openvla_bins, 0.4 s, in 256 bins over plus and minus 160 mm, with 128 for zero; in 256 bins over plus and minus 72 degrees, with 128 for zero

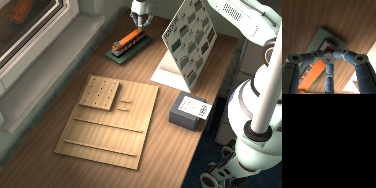R 1 -328 1689, -1 66 75, 80 46 -40, 23, tips 0 -20 146, 17 9 146, -16 11 146. Base. Camera 1149, 1 -66 -75

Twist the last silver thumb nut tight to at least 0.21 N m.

128 128 128 129 95 90 52 128 120 130 137 133 131 120 135 131 128 128 128
